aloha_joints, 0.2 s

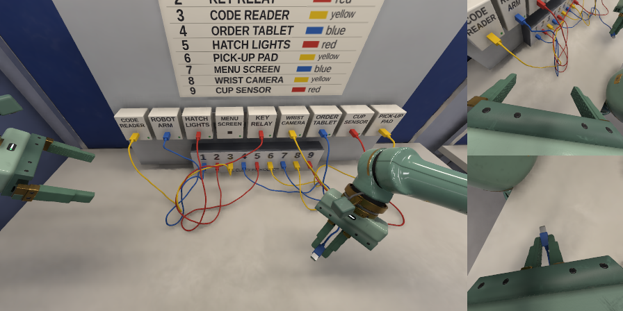R joints 60 69 -60 134 131 -98 -38, 297 -207 85, -29 38 -88, 79 61 0, 14. L joints 73 90 -54 126 135 -73 -10, 417 286 220, 29 -58 -77, -90 -45 0, 110. Torso joints 279. Base. Head -3 44. Camera 172 -4 497, 72 -4 -70, -5 -100 0
[1.279, 1.568, -0.951, 2.204, 2.352, -1.267, -0.181, 1.00, 1.039, 1.206, -1.055, 2.343, 2.278, -1.715, -0.657, 0.13, 0.279, 0.000, 0.000, 0.000, -0.053, 0.769]

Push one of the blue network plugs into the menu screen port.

[1.278, 1.568, -0.952, 2.203, 2.352, -1.266, -0.183, 1.00, 1.087, 1.147, -1.071, 2.353, 2.204, -1.648, -0.469, 0.00, 0.279, 0.000, 0.000, 0.000, -0.053, 0.769]
